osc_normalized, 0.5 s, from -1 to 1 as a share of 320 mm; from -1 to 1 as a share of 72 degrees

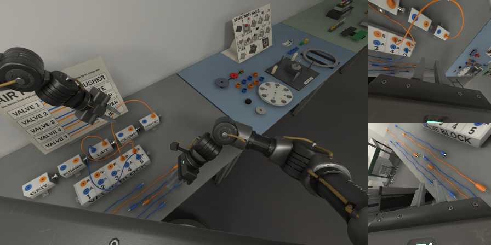R 306 86 113, -44 57 -70, 89 18 -41, 22. L 478 325 257, 31 -33 -89, 80 -42 43, 22. Base. Camera 123 10 752, 59 8 -81, 14 -99 0

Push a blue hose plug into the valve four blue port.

[-0.121, 0.268, -0.141, 0.184, -0.220, 0.388, 0.59, -0.018, 0.050, -0.033, 0.094, -0.131, -0.141, 0.59, 0.000, 0.000, 0.000]
